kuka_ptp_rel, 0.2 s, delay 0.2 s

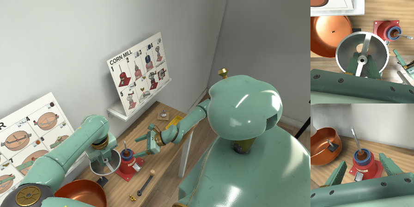R joints 61 39 -92 119 16 -53 -98, 463 -20 167, 65 57 -50, 65 -76 0, 84. L joints 117 35 -116 106 130 -88 82, 452 161 282, 1 0 -100, -14 -99 0, 22. Torso joints 391. Base. Camera 32 344 954, 49 -57 -66, -76 -65 0

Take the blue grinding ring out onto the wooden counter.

R: PTP_REL {A1 0.01, A2 -0.16, A3 -0.01, A4 -0.25, A5 -0.03, A6 0.10, A7 -0.01}
L: GRIP(0.0)
